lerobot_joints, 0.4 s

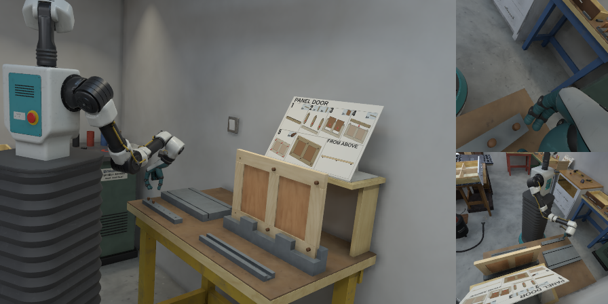R joints 33 -2 73 31 -107 -79, 497 -134 82, -7 -9 -99, -2 100 -9, 33, tips 15 23 124, 24 71 125, 6 70 125, -10 40 66, -22 39 59. Torso joints 460. Base. Camera -1019 -1048 607, 92 34 -19, 36 -93 8
{"j1.pos": 33.2, "j2.pos": -1.9, "j3.pos": 72.7, "j4.pos": 31.5, "j5.pos": -106.7, "j6.pos": -79.3, "grip.pos": 34, "thumb_x.pos": 15.2, "thumb_y.pos": 22.7, "thumb_z.pos": 124.3, "index_x.pos": 23.6, "index_y.pos": 70.6, "index_z.pos": 125.1, "middle_x.pos": 6.3, "middle_y.pos": 69.9, "middle_z.pos": 125.3, "ring_x.pos": -9.9, "ring_y.pos": 40.0, "ring_z.pos": 65.9, "little_x.pos": -21.6, "little_y.pos": 39.5, "little_z.pos": 59.5, "t1.pos": 460.2, "forward.pos": 0.0, "left.pos": 0.0, "turn_left.pos": 0.0}

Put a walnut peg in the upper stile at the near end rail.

{"j1.pos": 29.2, "j2.pos": -2.4, "j3.pos": 72.2, "j4.pos": 35.0, "j5.pos": -98.5, "j6.pos": -81.9, "grip.pos": 34, "thumb_x.pos": 15.3, "thumb_y.pos": 22.7, "thumb_z.pos": 124.3, "index_x.pos": 23.6, "index_y.pos": 70.7, "index_z.pos": 125.1, "middle_x.pos": 6.3, "middle_y.pos": 70.4, "middle_z.pos": 124.6, "ring_x.pos": -9.9, "ring_y.pos": 40.1, "ring_z.pos": 65.4, "little_x.pos": -21.0, "little_y.pos": 39.6, "little_z.pos": 58.6, "t1.pos": 460.2, "forward.pos": 0.0, "left.pos": 0.0, "turn_left.pos": 0.0}
